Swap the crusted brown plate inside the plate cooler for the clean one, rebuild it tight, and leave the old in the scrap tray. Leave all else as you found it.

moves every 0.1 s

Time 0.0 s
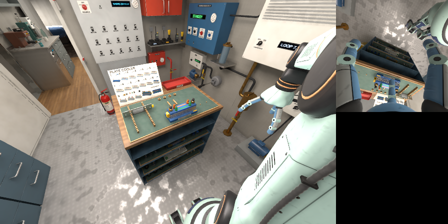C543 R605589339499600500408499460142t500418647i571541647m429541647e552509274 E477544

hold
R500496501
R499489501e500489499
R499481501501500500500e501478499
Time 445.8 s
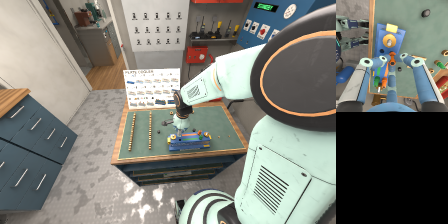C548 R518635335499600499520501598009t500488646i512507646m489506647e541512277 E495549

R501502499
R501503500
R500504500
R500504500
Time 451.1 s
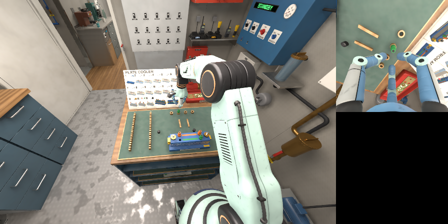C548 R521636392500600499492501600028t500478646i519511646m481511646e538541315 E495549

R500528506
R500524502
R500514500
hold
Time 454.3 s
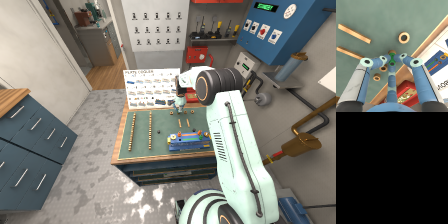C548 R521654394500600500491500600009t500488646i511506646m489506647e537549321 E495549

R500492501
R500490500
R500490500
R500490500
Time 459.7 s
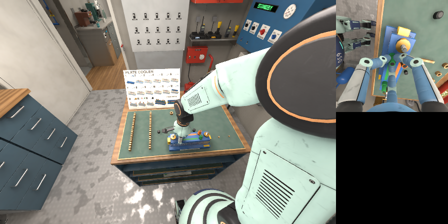C548 R519639327500600500521500598008t500488646i511506646m489506646e541511275 E495549

R500499501
R500497501i479492487
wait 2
Rt500511494i483493491m516492490
Rt500504498i494498497m506497497
Rt500499500i501500500m499501500
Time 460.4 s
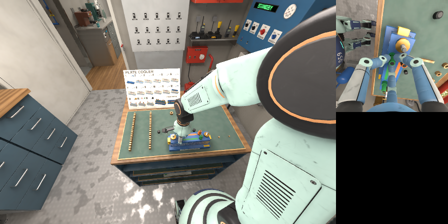C548 R519638327500600499521501598010t500487646i512506647m488506647e542511275 E495549

R500498500t500497500i503502500m498502500
Rt500496500i504503500m496503500
Rt500492500i507505500m493505500
Ri505504500m494503500
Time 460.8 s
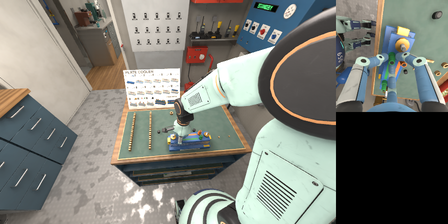C548 R519638327500600499521501598023t500480647i518509647m483510647e542511275 E495549

Rt500496500
hold
hold
R500487500t500496500i503502500m497502500
R498475502
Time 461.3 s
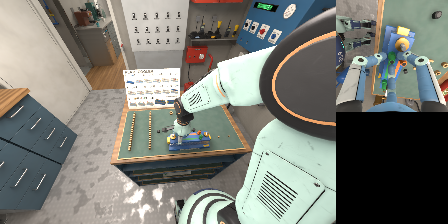C548 R519636327500600499521501598030t500477647i520511647m480511647e542510273 E495549

R490476508500497500500i503502500
R479484515500494500500
R469493524500492500500
R463499529500491500500
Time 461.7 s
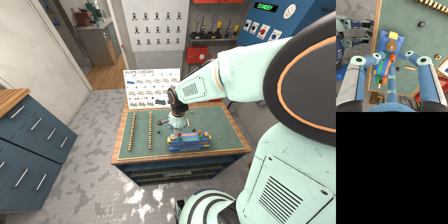C548 R510628334500600500513500599036t500474647i523513647m478513647e540511274 E495549

R461501530500490500500
R461501529500490500500
R463504528500490501500
R466508526500491501500
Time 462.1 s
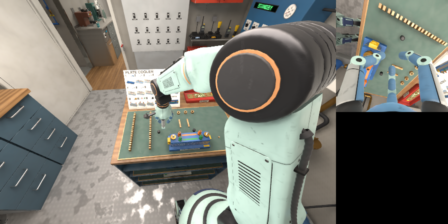C548 R494629346500600499498501600036t500474647i523513647m478513647e531518286 E495549

R475516519501493501500
R484524512501496501500
R493532505501498501500
R498537501
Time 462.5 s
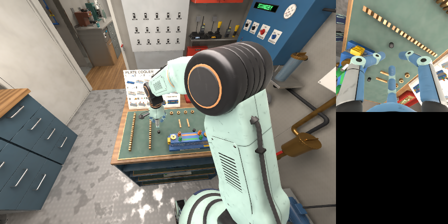C548 R486639352500600499491501600036t500474647i523513647m478513647e524526294 E495549

R500533500
R500526500
R501514500500500500500
R501504499
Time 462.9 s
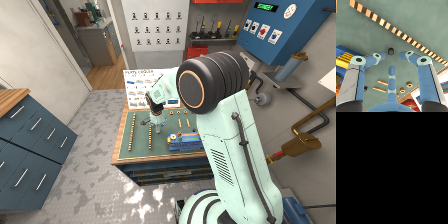C548 R486650352500600499491501600036t500474647i523513647m478513647e521530299 E495549

hold
R500500500
hold
hold
hold
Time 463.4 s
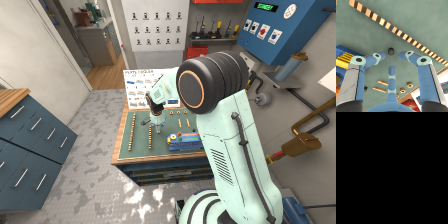C548 R486650352500600499491501600036t500474647i523513647m478513647e521530299 E495549

R500509499
R499518498
R499521498
R500520499
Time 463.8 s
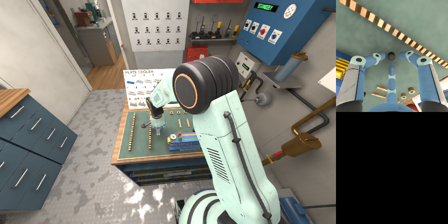C548 R486657352500600499491501600036t500474647i523513647m478513647e519533301 E495549

R501515499
R501511500
R500505500
hold
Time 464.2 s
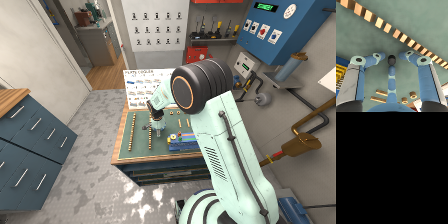C548 R486661352500600499491501600036t500474647i523513647m478513646e518535303 E495549

hold
Rt500505500i496498500m504498500
hold
Rt500505500i496498500m504498500
Rt500505500i496497500m504498500
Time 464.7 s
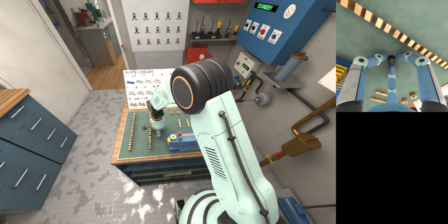C548 R486661352500600499491501600028t500479647i519511647m481511646e518535303 E495549

Rt500505500i496497500m504498500
Rt500505500i496497500m504498500
R500502500t500505500i496498500m504498500
R500499500t500505500i496498500m504498500
